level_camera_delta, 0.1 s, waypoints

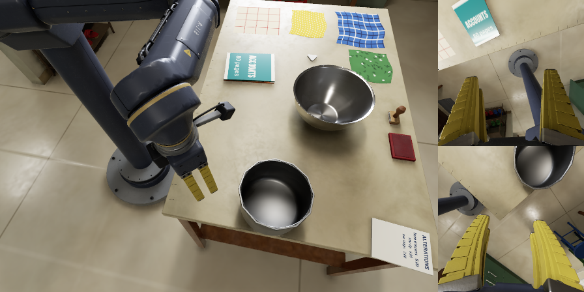R -73 464 214, 5 100 7, 49 3 -87, 81. L -117 389 743, 0 100 0, -39 0 -92, 110. Camera 758, -4 86 51, 100 5 0

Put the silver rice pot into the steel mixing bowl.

R566542532503471494487 L500500500
